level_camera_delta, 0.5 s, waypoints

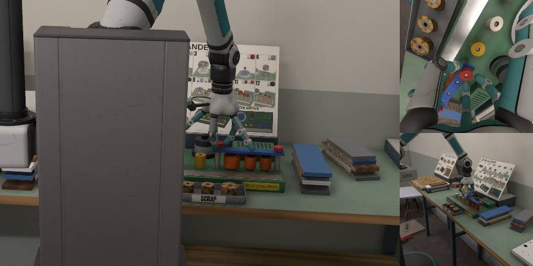R 82 564 1679, 0 100 0, 39 0 92, 36, tips 0 -26 146, 113 -37 129, 16 21 146, -15 21 146, -113 -37 129. Base. Camera 646, 2 31 95, 100 -5 0

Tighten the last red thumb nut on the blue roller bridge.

R500500500500380500499t500500500i500500500m500500500r500500500l501500501
